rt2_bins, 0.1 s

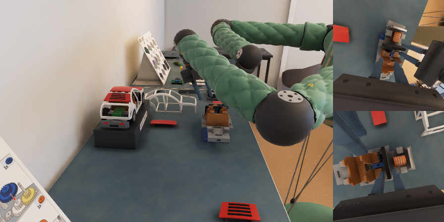R 524 275 941, 33 7 -94, 22 -98 0, 23. L 594 319 996, -37 -7 -93, -90 -21 37, 30. Camera 419 1312 1336, 29 -88 -38, -95 -32 1

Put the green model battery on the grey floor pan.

0 128 128 128 128 128 128 208 126 138 137 128 128 130 186
